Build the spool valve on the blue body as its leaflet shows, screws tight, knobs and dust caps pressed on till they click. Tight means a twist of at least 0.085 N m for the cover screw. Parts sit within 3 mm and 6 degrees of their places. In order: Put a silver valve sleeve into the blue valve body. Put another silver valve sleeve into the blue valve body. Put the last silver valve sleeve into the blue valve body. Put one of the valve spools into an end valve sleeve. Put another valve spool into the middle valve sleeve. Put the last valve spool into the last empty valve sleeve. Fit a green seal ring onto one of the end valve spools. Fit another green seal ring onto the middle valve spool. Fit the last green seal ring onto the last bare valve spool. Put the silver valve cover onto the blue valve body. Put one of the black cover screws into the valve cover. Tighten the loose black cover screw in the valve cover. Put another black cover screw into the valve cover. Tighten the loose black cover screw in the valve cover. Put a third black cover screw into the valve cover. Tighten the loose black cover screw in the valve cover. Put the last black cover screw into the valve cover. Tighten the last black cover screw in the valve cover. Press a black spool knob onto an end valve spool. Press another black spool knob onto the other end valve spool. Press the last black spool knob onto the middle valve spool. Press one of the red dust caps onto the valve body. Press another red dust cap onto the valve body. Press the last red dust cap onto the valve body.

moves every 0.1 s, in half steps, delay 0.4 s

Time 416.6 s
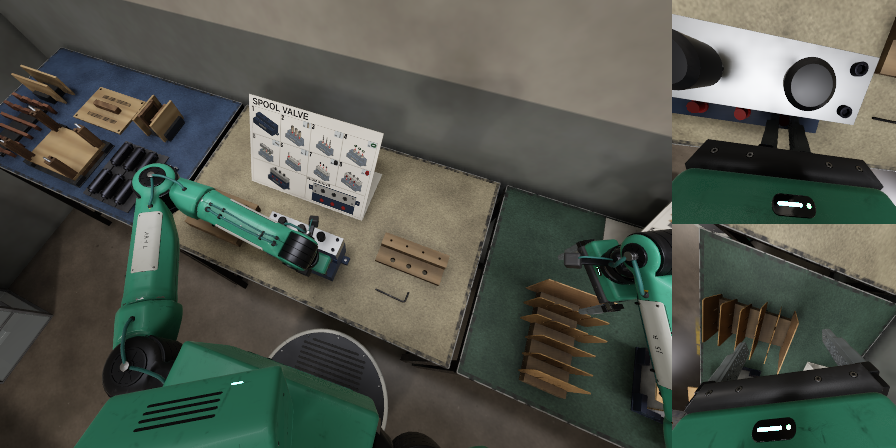C566 R619680285500600500492500600110e621650195 L471721311507599514591500459020e382657341

L498478499
L494460500e498472499
L478446503498500499500e476462496
L457438506497500501500
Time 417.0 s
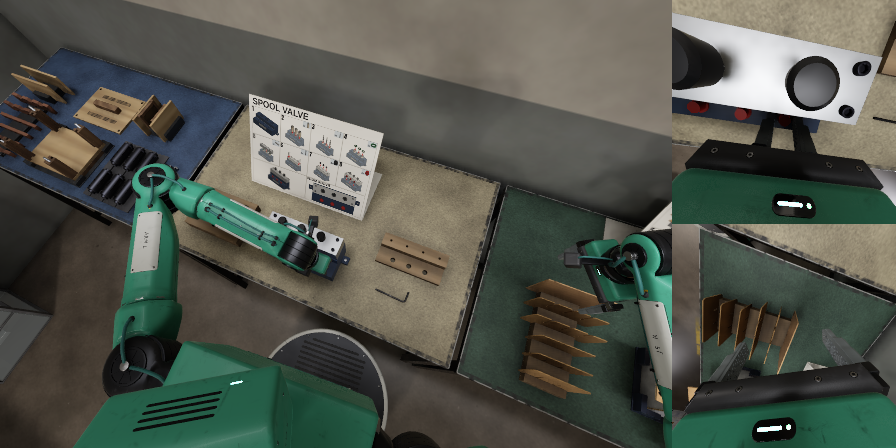C566 R618680285500600500492500600110e621649195 L470721311506599514591500459026e382657341

L433438514497498501500
L419446519495500502500
L412450526495500502500
L414452533495500502500
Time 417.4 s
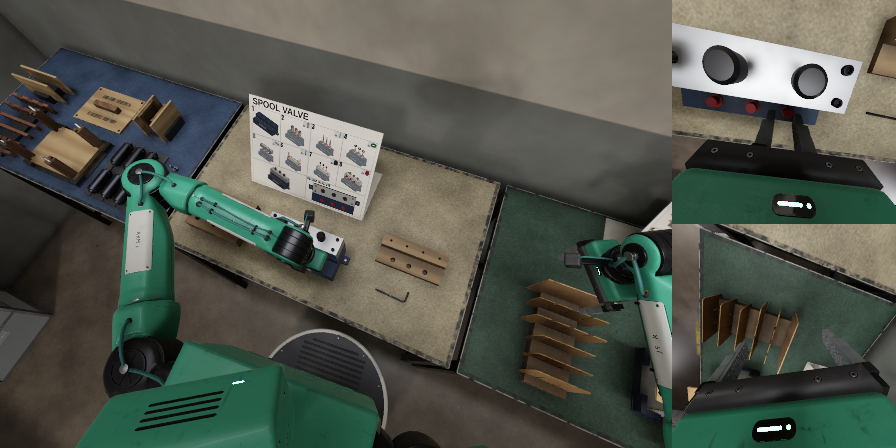C566 R619680285500600500492500600110e621650195 L466711312506599513591500459026e377650340

L416452538494500504500
L419450543494500504500
L421450548494500504500e422484446
L424450551495500502540
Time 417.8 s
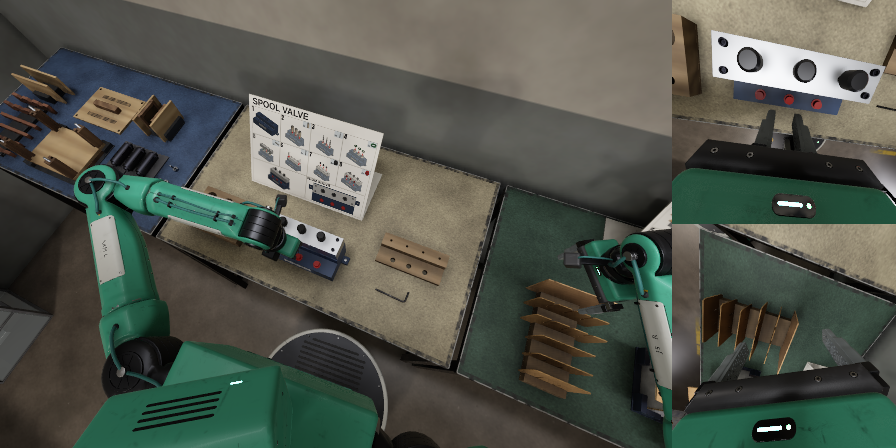C566 R618680285500600500492500600110e621650195 L449700318505599510591499459026e355645331

L427450554494498504540
L431448556494498504540
L438448560495500502540
L444450561495500502533
